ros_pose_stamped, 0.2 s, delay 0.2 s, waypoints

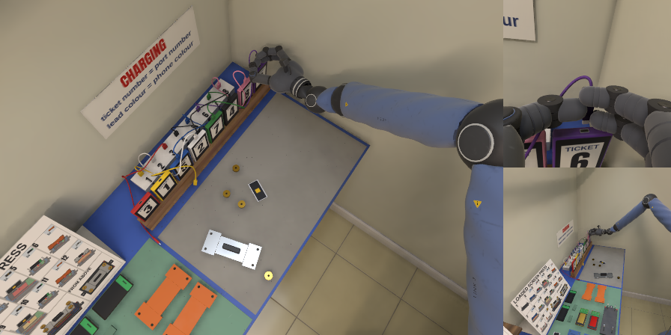R 267 -1295 1018, 49 -84 -23, -85 -52 8, 0, tips 0 -12 157, 15 1 157, -15 14 162. Base. Camera 427 -610 1880, -8 -35 -94, -98 19 1
pose: {position: {x: 0.2669, y: -1.2949, z: 1.0183}, orientation: {x: 0.697, y: -0.362, z: 0.523, w: 0.332}}
gripper: {position: 0.0000}
thumb: {thumb_x: 0.0000, thumb_y: -0.0117, thumb_z: 0.1569}
index: {index_x: 0.0152, index_y: 0.0011, index_z: 0.1574}
middle: {middle_x: -0.0152, middle_y: 0.0143, middle_z: 0.1625}
base: {forward: 0.0000, left: 0.0000, turn_left: 0.000}

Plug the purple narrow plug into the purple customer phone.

pose: {position: {x: 0.2684, y: -1.2949, z: 1.0167}, orientation: {x: 0.674, y: -0.368, z: 0.517, w: 0.378}}
thumb: {thumb_x: 0.0000, thumb_y: -0.0057, thumb_z: 0.1537}
index: {index_x: 0.0152, index_y: 0.0007, index_z: 0.1567}
middle: {middle_x: -0.0152, middle_y: 0.0034, middle_z: 0.1559}
base: {forward: 0.0001, left: 0.0001, turn_left: 0.001}
